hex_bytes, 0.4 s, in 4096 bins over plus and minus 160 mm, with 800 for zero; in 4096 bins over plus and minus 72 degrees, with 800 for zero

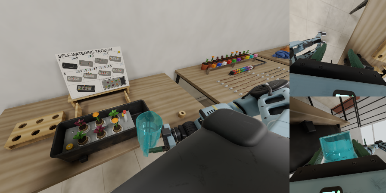R 13 489 235, -97 23 -11, 9 -9 -99, 85. L -432 351 -35, 0 100 0, -51 0 86, 69. Base. Head -32 41. Camera 1413, 0 66 75, 100 0 0

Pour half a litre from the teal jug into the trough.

7408519057877BC90D5168008008008008008005E5800800800800800
